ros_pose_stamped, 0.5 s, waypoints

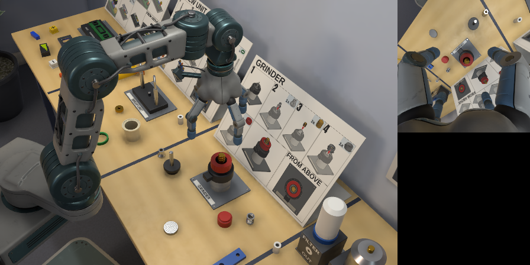R 436 -315 1073, 0 0 -100, 97 -26 0, 138, tips 0 -78 157, 79 0 158, 0 79 158, -79 0 158. Base. Camera -222 -796 1845, 54 45 -71, 64 -77 0
pose: {position: {x: 0.4359, y: -0.3151, z: 1.0732}, orientation: {x: -0.794, y: -0.607, z: 0.001, w: 0.001}}
gripper: {position: 0.1379}
thumb: {thumb_x: 0.0000, thumb_y: -0.0780, thumb_z: 0.1574}
index: {index_x: 0.0788, index_y: 0.0000, index_z: 0.1577}
middle: {middle_x: 0.0000, middle_y: 0.0788, middle_z: 0.1577}
ring: {ring_x: -0.0788, ring_y: 0.0000, ring_z: 0.1577}
base: {forward: 0.0000, left: 0.0000, turn_left: 0.000}

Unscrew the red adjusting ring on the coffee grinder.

pose: {position: {x: 0.4499, y: -0.3164, z: 1.0359}, orientation: {x: -0.997, y: -0.083, z: 0.001, w: -0.003}}
gripper: {position: 0.1216}
thumb: {thumb_x: 0.0000, thumb_y: -0.0685, thumb_z: 0.1574}
index: {index_x: 0.0712, index_y: 0.0000, index_z: 0.1577}
middle: {middle_x: 0.0000, middle_y: 0.0712, middle_z: 0.1577}
ring: {ring_x: -0.0712, ring_y: 0.0000, ring_z: 0.1577}
